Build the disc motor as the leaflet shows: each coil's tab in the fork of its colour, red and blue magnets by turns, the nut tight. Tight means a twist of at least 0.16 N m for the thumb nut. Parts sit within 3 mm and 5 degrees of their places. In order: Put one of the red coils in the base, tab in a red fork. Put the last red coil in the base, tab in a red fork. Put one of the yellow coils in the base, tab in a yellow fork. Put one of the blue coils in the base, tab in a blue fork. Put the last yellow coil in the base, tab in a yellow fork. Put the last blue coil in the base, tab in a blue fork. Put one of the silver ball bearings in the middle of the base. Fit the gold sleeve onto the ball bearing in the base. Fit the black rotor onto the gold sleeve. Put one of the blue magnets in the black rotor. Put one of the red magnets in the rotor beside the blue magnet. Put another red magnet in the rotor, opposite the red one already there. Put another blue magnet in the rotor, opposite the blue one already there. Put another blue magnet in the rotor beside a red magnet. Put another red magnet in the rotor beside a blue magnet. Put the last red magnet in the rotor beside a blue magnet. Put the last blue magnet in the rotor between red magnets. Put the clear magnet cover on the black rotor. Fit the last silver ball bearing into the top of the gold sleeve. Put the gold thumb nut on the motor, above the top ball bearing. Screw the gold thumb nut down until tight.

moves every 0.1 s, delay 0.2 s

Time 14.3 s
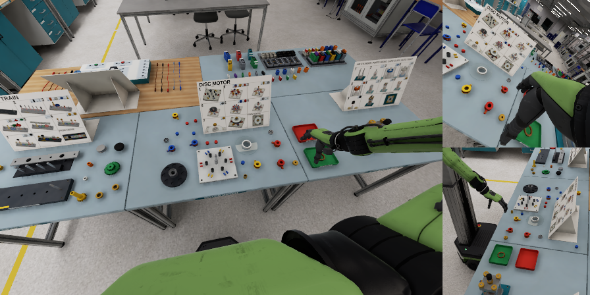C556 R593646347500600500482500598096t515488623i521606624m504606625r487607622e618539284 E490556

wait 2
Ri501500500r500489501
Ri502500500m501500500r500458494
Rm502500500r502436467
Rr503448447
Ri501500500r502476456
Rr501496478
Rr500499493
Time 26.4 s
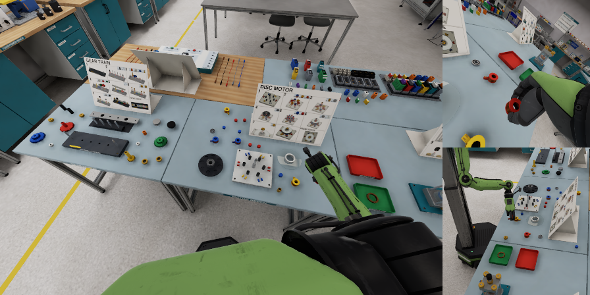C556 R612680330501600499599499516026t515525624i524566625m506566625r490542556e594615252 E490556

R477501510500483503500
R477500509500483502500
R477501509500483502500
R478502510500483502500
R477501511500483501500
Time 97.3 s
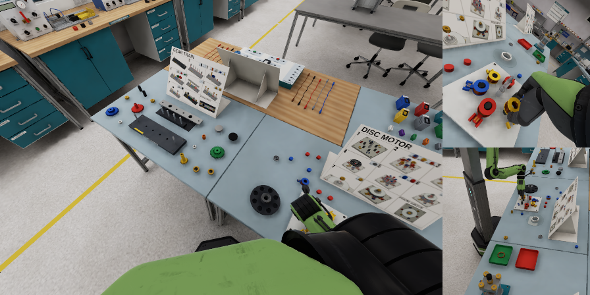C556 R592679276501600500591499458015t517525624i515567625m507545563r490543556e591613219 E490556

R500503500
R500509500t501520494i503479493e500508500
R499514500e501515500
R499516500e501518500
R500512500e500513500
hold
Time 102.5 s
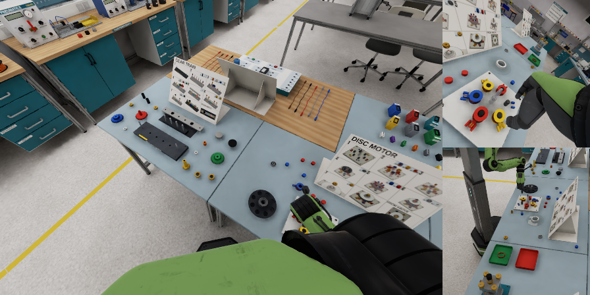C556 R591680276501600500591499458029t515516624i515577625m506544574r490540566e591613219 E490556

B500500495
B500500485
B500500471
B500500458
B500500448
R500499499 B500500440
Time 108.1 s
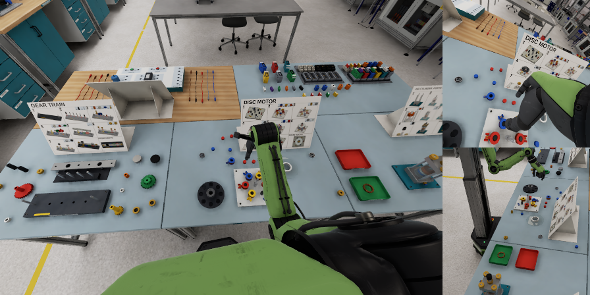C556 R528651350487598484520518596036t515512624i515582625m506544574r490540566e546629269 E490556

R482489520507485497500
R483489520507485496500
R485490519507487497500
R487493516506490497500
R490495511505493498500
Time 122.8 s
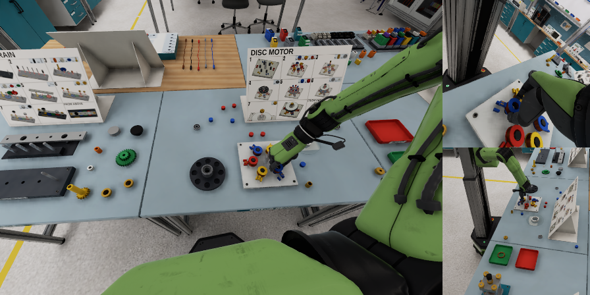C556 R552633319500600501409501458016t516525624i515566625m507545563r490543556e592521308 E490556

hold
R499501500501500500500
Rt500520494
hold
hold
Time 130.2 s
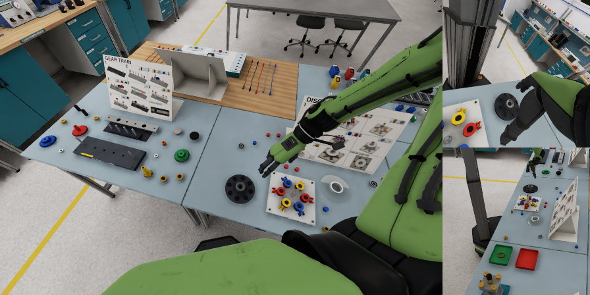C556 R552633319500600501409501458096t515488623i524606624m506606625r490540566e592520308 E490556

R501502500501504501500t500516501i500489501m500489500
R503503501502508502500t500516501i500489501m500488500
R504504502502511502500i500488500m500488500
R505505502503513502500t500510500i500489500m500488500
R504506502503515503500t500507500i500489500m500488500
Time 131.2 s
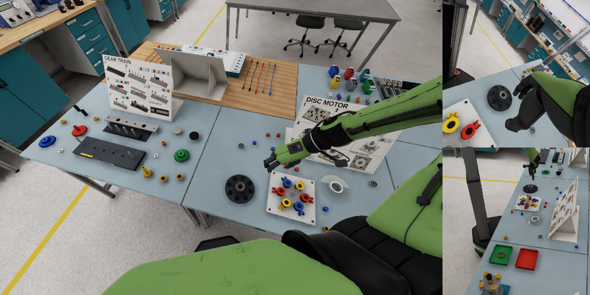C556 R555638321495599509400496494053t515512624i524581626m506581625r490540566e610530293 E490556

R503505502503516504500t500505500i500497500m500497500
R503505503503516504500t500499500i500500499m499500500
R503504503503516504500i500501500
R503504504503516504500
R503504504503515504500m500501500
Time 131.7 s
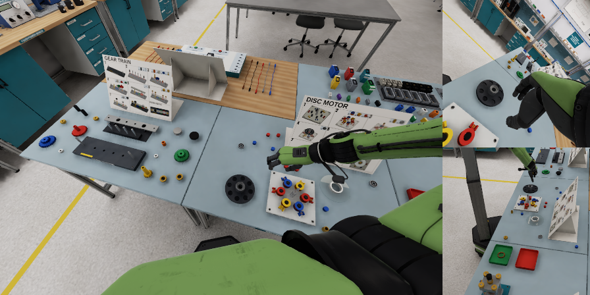C556 R556640322492598516403488521046t515517625i524578625m507578625r490540566e618539282 E490556

R503503504503515504500
R502503504503516504500
R502503505503516504500
R502502505503516504500
R502502505503516504500
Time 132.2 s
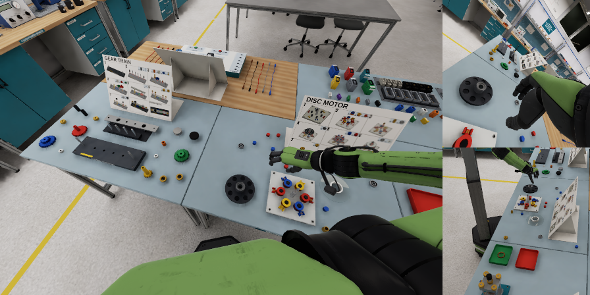C556 R558642325490597524415479548050t515514624i524580626m506580625r490540566e624551267 E490556

R502503506503516505500
R502503506503515505500
R501502506503515504500
R501502506503516504500
R501502507502516505500
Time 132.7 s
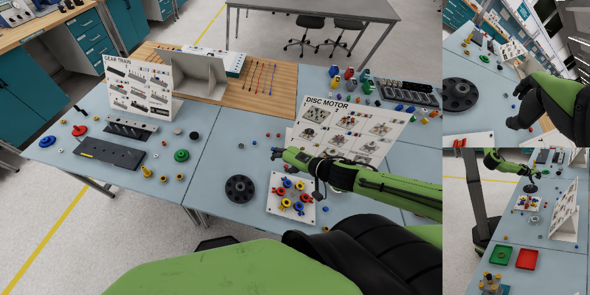C556 R559644328490594532434470569050t515514624i524580626m506580625r490540566e625567252 E490556

R500502508502516505500
R500502508501516505500
R499503508501516505500
R498504509501516505500
R496504509500516505500
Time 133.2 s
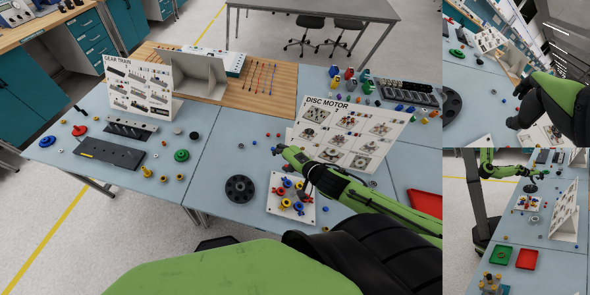C556 R560645333492592538464462585050t515514624i524580626m506580625r490540566e616590238 E490556

R495504510499515506500
R493506512498515506500
R490508514497515506500
R485510517496515506500
R481510521494514506500
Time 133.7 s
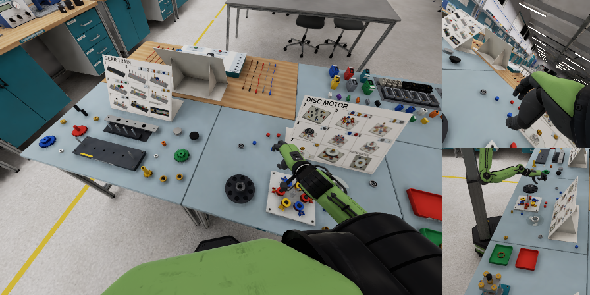C556 R557648338494592538494462592050t515514624i524580626m506580625r490540566e598612234 E490556

R476511527492511505500
R473512532490507503500
R473511535490503501500
R475510536490500499500
R477510536489496497500
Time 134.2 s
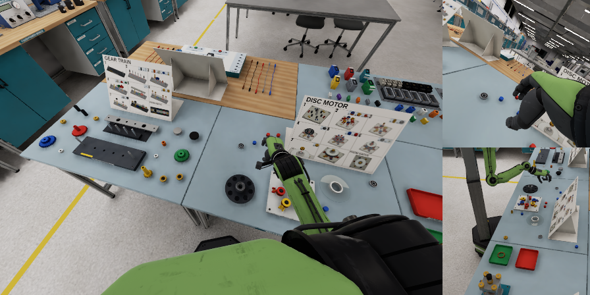C556 R546653350492596528515474595050t515514624i524580626m506580625r490540566e572628245 E490556

R478509537489494496500
R478510536491492496500
R478512533492491496500
R481515526494492497500
R485518519496493498500
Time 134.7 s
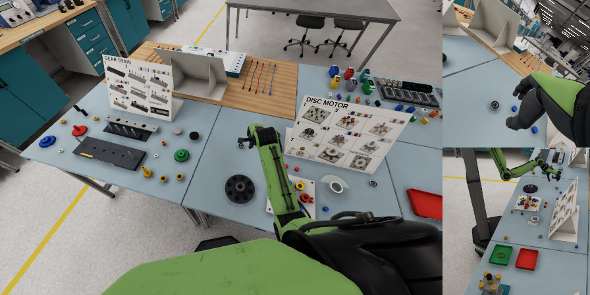C556 R532660370497600506505494600050t515514624i524580626m506580625r490540566e548627275 E490556

R491521511498496499500
R496521506499498499500
R499519502
R501517500
R501514499501500500500
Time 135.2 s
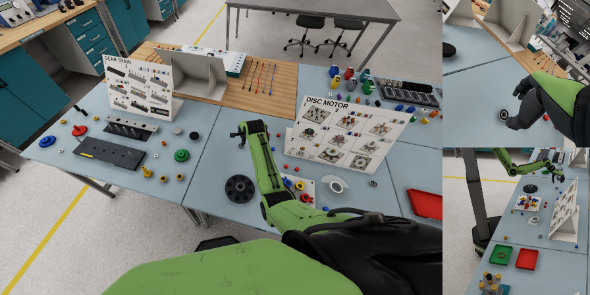C556 R527671378500600500496500600050t515514624i524580626m506580625r490540566e543625282 E490556

R501511498
R500507498
R500505499
hold
hold
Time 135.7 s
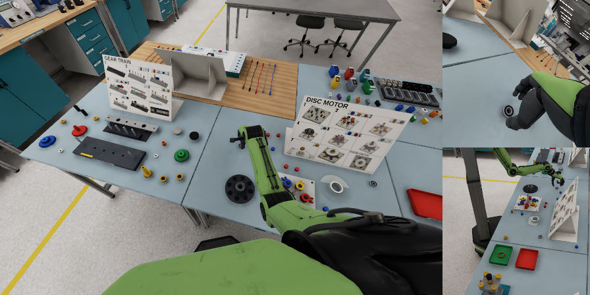C556 R527677378500600500496500600050t515514624i524580626m506580625r490540566e543625281 E490556

hold
R500501500
R500502500
R500504500
R501505500
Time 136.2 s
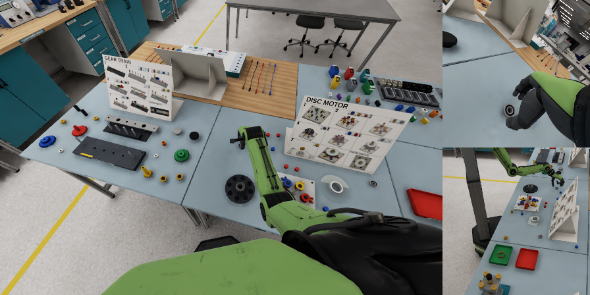C556 R527678377500600500496500600050t515514624i524580626m506580625r490540566e543625281 E490556

R501506499
R500507499
R499507499
R499505500
R499505500499500500500
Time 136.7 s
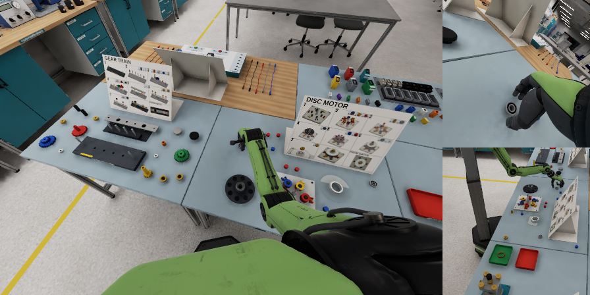C556 R527681377500600500496500600050t515514624i524580626m506580625r490540566e543625281 E490556

R499505500
R500504500
R500503500
R500503501
R501503500
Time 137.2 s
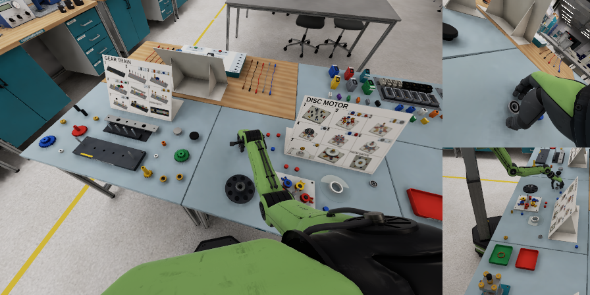C556 R527683377500600500496500600050t515514624i524580626m506579625r490540566e543625282 E490556

hold
hold
Rt500505500i500495500m500495500
hold
Ri500495500
Rt500505500i500494500m500495500
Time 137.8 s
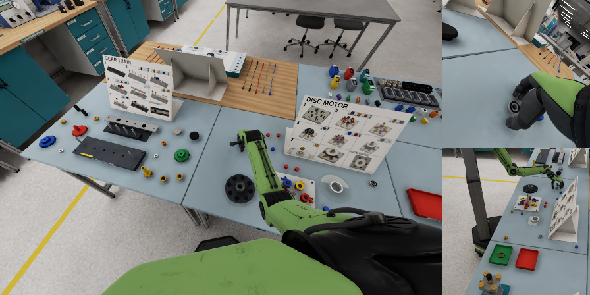C556 R527683378500600500496500600046t515515625i524577626m506576625r490540566e543625282 E490556

Rt500505500i500494500m500495500
Ri500494500
Rt500506500i500494500m500495500
Ri500494500m500495500
R501502499t500506499i500493499m500495500
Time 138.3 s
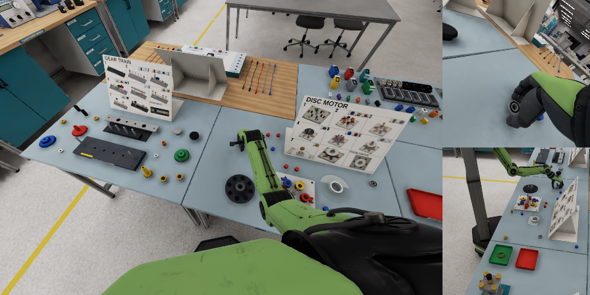C556 R527683378500600500496500600036t515519625i524570626m506569625r490540566e543625282 E490556

Rt500507499i499493499m500495500
Rt500506500i499494500m500495500
Rt500504500i499499500m500499500
Rt501513497i499496498m500496498r500500498
R501502500t502521494i499492497m500493496r500500497
Rt502523494i499490497m500491496
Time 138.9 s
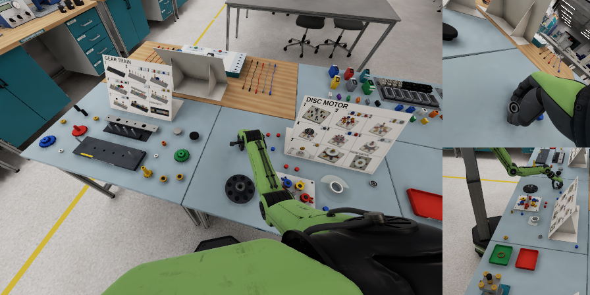C556 R527683378500600500496500600027t515522625i524564626m506564626r490540566e543625282 E490556

Rt502522494i499489497m500489496r500500497
R500499500i498489497r500500497
R500493500e500492499
R500483500r500500497e500483499
R500475500e500478499
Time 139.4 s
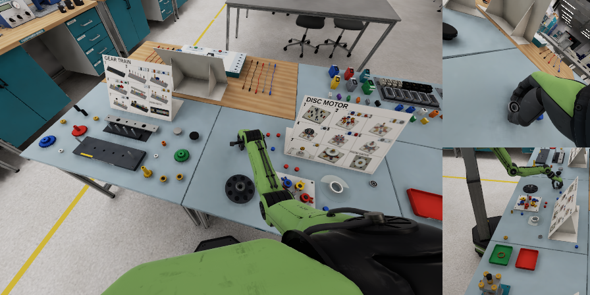C556 R527683377500600499496501600024t515524624i524563625m506564625r490540561e543625282 E490556

R500473499r500501497e500479499
R500476500e500480499
R500480500e500480500
R500485500r500501499e500479500
R500491500e499484501
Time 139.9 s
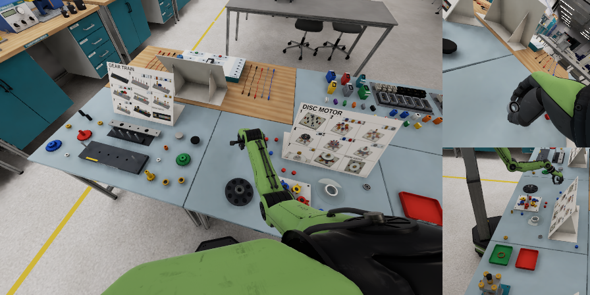C556 R527682377500600500496500600024t515524624i524563625m506564625r490541557e543626282 E490556

hold
Rr500501499
hold
hold
R503498496
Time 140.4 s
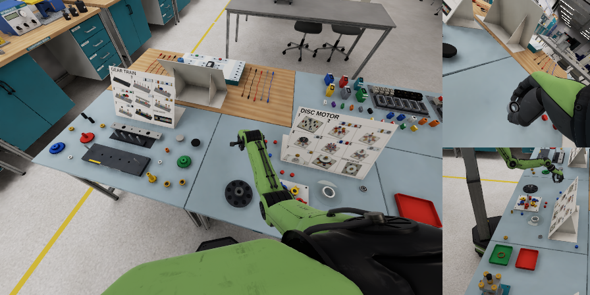C556 R527683377500600499496501600024t515524624i524563625m506564625r490543556e543625282 E490556

R506496492500501500500
R511495485500503500500
R515494480500504500500
R520493473499505499500
R524492468499505499500
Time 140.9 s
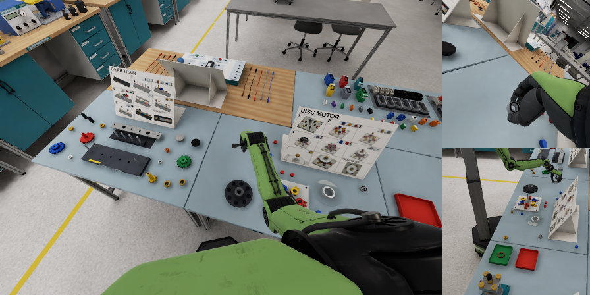C556 R532682371500600499500501600024t515524624i524563625m506564625r490543556e546627275 E490556

R525492465500506499500
R526492465501506499500
R525492465501506499500
R525492465500506499500
R525492466500506499500
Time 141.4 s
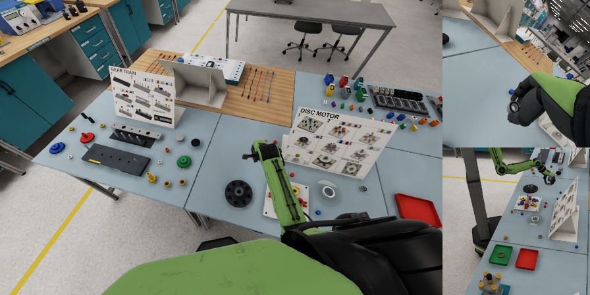C556 R545677353502600500511500599024t515524624i524563625m506564625r490543556e559631257 E490556

R525492467500506499500
R525492467500506499500
R526491466501506499500
R526492466500507500500
R525493467500507500500
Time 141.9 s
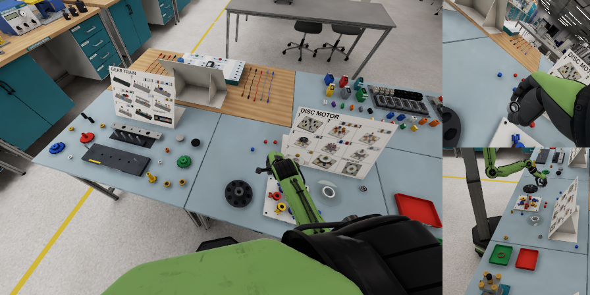C556 R559673335504600501522498598024t515524624i524563625m506564625r490543556e577626239 E490556

R523496470500506500500
R520498474500505500500
R517499478500504500500
R515499482500503500500
R513501485
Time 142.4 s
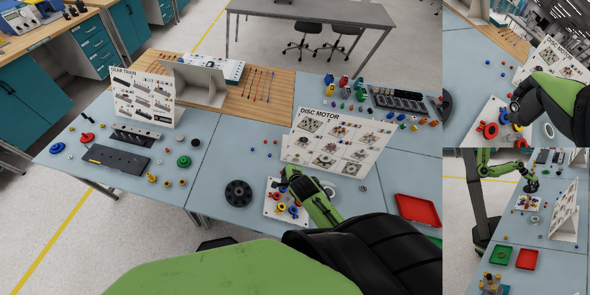C556 R571670320503600501532498595024t515524624i524563625m506564625r490543556e594613228 E490556

R511501487500501501500
R508501489
R506501491499501501500
R506501492
R505502494
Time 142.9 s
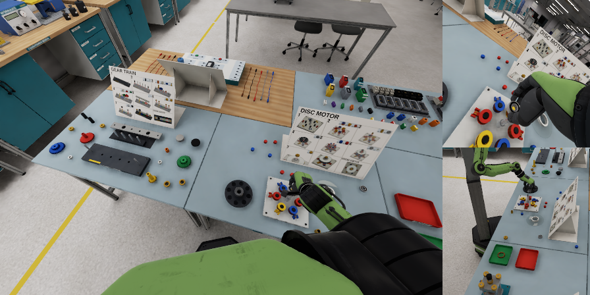C556 R577671313502600501534499594024t515524624i524563625m506564625r490543556e603604226 E490556

R504504496
R502506497
R501505497500499501500
R500503498
R501502498
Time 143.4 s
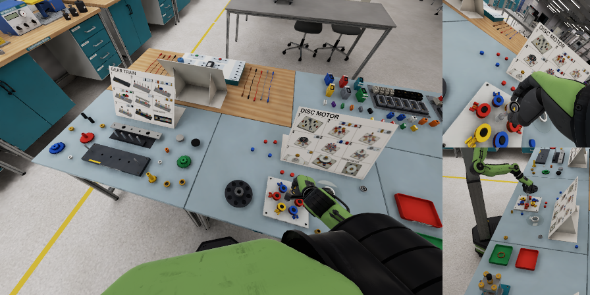C556 R579673311500600500534500594024t515524624i524563625m506564625r490543556e605602224 E490556

R501502499
hold
hold
Rt501521494
hold
hold
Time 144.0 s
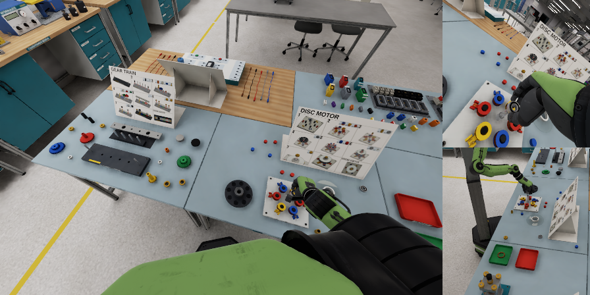C556 R579674310500600500534500594024t515524624i524563625m506564625r490543556e605601224 E490556

hold
R499501500
R499503501500499500500
R500503501
R500503501500499500500
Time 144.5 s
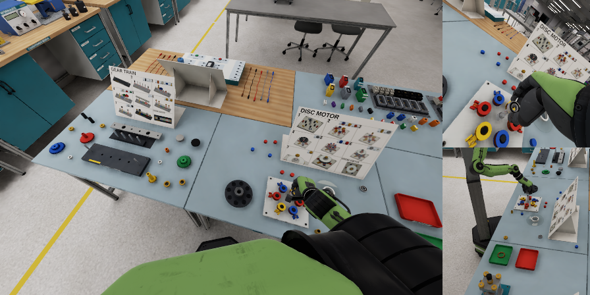C556 R579674310500600500534500594024t514524624i524563625m506564625r490543556e605602224 E490556

R499504501
R499505500500499500500
R500505500500499500500
R500504500
R500503500500499500500
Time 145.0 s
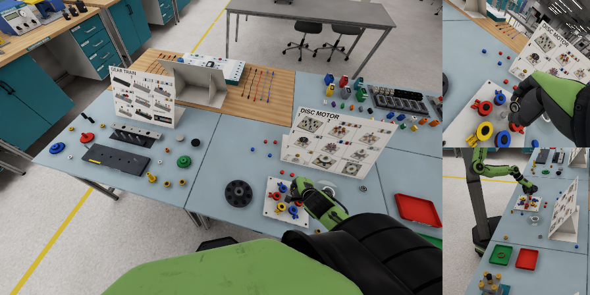C556 R579676310500600500532500595024t514524624i524563625m506564625r490543556e603604223 E490556

R500502500
R500502500
hold
hold
hold
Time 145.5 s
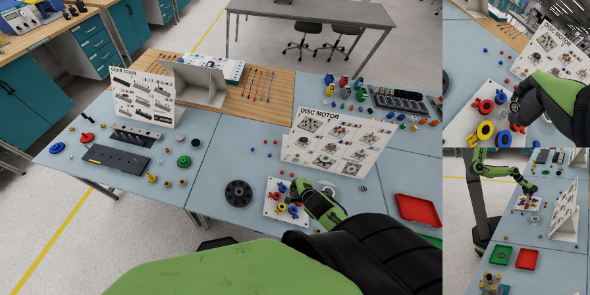C556 R579678311500600500531500595024t514524624i524563625m506564625r490543556e602605223 E490556

R499501499
R499505499e500506500
R500509500e500510500
R500507500e500508500
hold
R500500500
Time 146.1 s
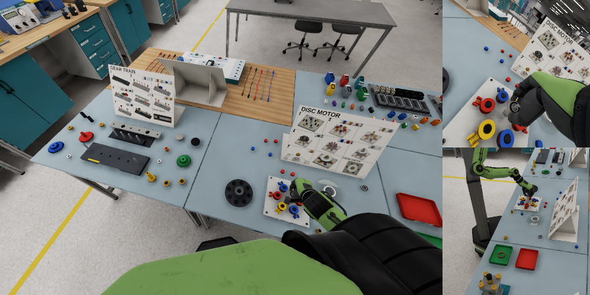C556 R579678311500600500531500595024t514524624i524563625m506564625r490543556e602604223 E490556

hold
hold
R500502500
R500509500e500509500
R500516500e501517500
R500519500e501520500
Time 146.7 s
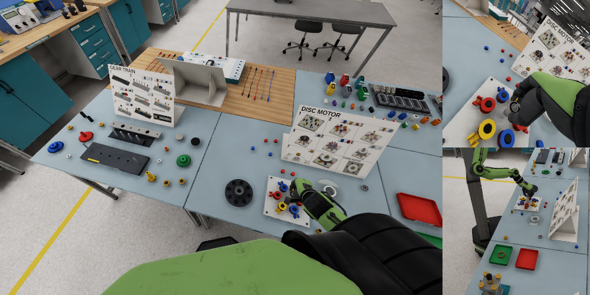C556 R579679311500600500531500595024t514524624i524563625m506564625r490543556e602605223 E490556

R500516500e501517500
R500509500e500510500
Re500503500
hold
hold
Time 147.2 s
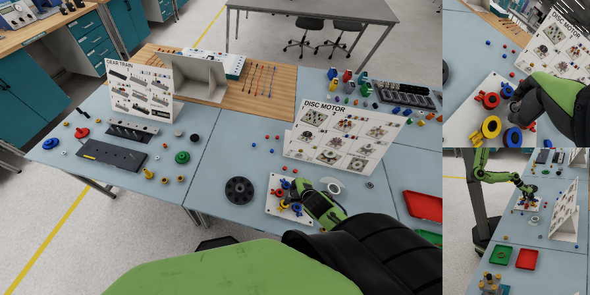C556 R579678311500600500531500595024t514524624i524563625m506564625r490543556e602605223 E490556

R500501500t503522494i499491497m499489495
R500502500
R500503500
Re500503500
hold
hold
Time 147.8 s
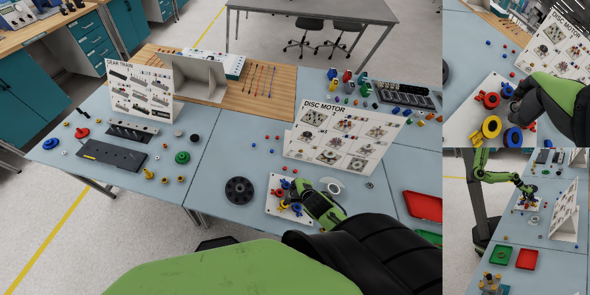C556 R579678311500600500531500595023t515524624i525562625m505563625r490543556e602605223 E490556

hold
Rt502517496i498494498m500492497
Rt501506499i499498499m500497499
Rt500499500i500501500m500501500
Rt500498500i501502500m500502500
Rt500497500i500503500m500503500
Rt500496500i500504500m500504500
Rt500493500i500510500m500509500r500498504
